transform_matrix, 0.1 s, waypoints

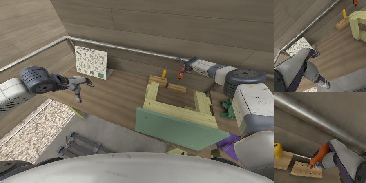R 774 -406 204, 11 7 -99, 84 -53 6, 37, tips 14 19 128, 21 71 128, 2 70 130, -10 43 56, -22 41 51. L 444 291 348, 0 0 -100, -97 26 0, 96, tips 15 13 123, 21 -106 124, 4 -106 126, -12 -107 121, -28 -105 102. Base. Head 0 52. Camera 124 0 765, 62 0 -79, 0 -100 0
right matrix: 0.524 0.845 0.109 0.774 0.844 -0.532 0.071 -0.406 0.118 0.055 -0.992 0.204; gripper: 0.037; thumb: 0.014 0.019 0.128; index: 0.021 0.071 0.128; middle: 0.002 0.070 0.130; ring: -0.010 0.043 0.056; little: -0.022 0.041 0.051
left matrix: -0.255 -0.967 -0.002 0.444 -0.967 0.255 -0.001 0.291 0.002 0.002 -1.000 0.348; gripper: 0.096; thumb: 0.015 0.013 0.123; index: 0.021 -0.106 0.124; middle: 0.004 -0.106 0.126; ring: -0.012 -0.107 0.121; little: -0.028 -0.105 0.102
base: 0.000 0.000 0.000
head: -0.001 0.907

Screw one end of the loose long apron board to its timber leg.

right matrix: 0.524 0.845 0.107 0.774 0.844 -0.532 0.071 -0.406 0.117 0.053 -0.992 0.198; gripper: 0.022; thumb: 0.014 0.036 0.126; index: 0.021 0.062 0.127; middle: 0.003 0.059 0.127; ring: -0.011 0.043 0.056; little: -0.021 0.040 0.052
left matrix: -0.263 -0.965 0.004 0.445 -0.965 0.263 0.003 0.290 -0.004 -0.003 -1.000 0.348; middle: 0.003 -0.106 0.126; ring: -0.013 -0.107 0.121
head: -0.003 0.907
